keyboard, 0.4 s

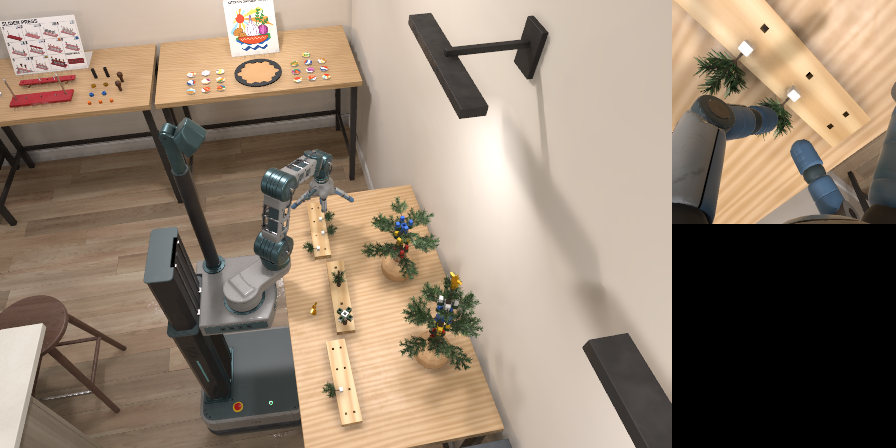R -69 1536 1363, 0 100 -1, -15 1 99, 24, tips 0 -21 157, 124 0 138, 0 22 157, -123 0 139. Base. Camera 1665, -1 77 63, 100 1 0

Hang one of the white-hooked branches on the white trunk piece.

> a3 f26 w1 x1 thumb 0 -1 1 middle 0 1 1 ring 0 0 1
